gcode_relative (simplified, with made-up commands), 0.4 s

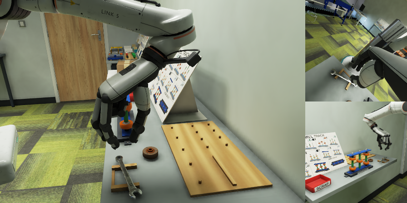R 465 -335 925, -6 2 -100, -99 11 6, 27, tips 22 43 177, 34 91 178, 9 91 178, -14 57 94, -30 55 85. Base. Camera 313 -785 1192, 43 83 -35, 88 -47 -2

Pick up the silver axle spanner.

G91 G1 X-0.7 Y0.4 Z-61.2 A0.0 B0.0 C0.0 S26.7
